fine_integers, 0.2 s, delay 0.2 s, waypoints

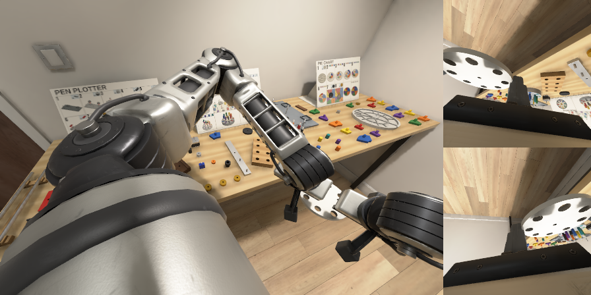R 446 35 905, 54 15 -83, -27 96 -1, 0. L 407 169 904, 53 16 -83, -28 96 1, 0. Base. Head 58 42. Camera 84 71 1272, 39 63 -67, 85 -53 0
44647,3501,90461,-3475,25278,989,0,40674,16892,90428,-3586,25277,1196,0,0,0,0,10138,7320

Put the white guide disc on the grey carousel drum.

44534,3721,90514,-3527,25271,1100,45,40721,16769,90483,-3399,25281,1057,42,1360,4,170,10004,7341
